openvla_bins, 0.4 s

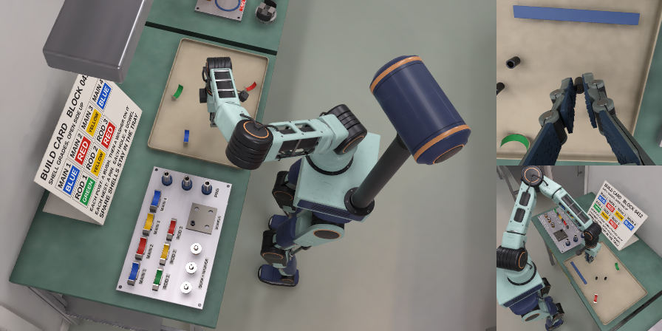R -111 -149 1771, -10 43 90, 12 90 -42, 13. Base. Camera 1641, 10 -42 -90

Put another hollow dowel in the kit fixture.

151 190 100 122 129 127 0 128 128 128
